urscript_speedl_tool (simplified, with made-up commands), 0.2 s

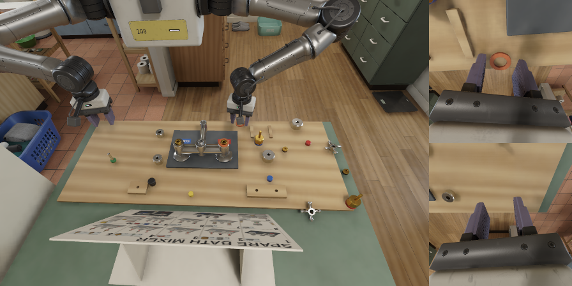R -393 486 500, 0 100 0, -99 0 -13, 40. L 73 600 591, 0 100 -1, -95 0 30, 44. Base. Camera 1485, -4 78 62, 100 5 0

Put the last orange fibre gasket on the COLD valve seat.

right: speedl(in_tool([0.000, 0.000, 0.000, 0.00, 0.00, 0.00]), a=5)
right: rq_move(145)
left: speedl(in_tool([0.001, 0.000, 0.006, 0.00, 0.00, 0.00]), a=5)
left: rq_move(135)
set_base([0.000, 0.000, 0.00])
